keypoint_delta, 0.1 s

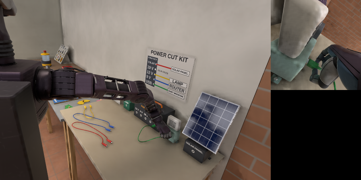R 230 609 764, 17 98 5, 59 -6 -81, 4, tips 13 27 90, 16 49 92, 5 38 53, -9 36 47, -18 35 43. Base. Camera 639, 3 37 93, 100 -8 0

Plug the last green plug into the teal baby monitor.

R502499502503500496498501503t505523486i505478483m500500500r500500500l500500500 B500500500
